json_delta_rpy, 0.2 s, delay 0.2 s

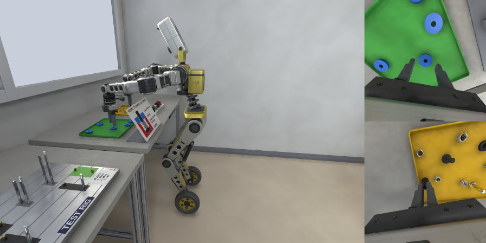R 507 -93 46, 0 0 -100, -9 100 0, 9. L 415 400 49, 0 0 -100, -70 71 0, 52. Base. Camera -151 1414 449, 12 -93 -34, -99 -13 0

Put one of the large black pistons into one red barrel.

{"right": {"position": {"x": -1.1, "y": 0.0, "z": 15.1}, "grip": 0.05}}
